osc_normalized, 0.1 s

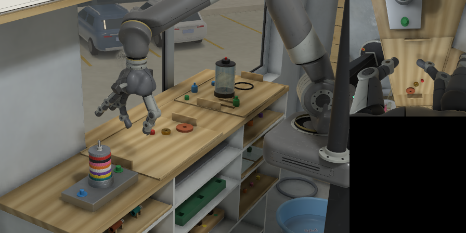R 466 358 133, 1 0 -100, 100 -5 1, 46, tips 0 -36 176, 30 125 157, 0 34 178, -30 125 157. Base. Camera -487 1555 812, 52 -76 -39, -82 -57 1

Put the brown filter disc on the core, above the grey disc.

[0.012, -0.140, -0.030, -0.012, -0.003, 0.019, 0.39, 0.000, 0.000, 0.000, 0.000, 0.000, 0.000, 0.000, 0.000, 0.000, 0.000, 0.000, 0.000, 0.000, 0.000, 0.000]
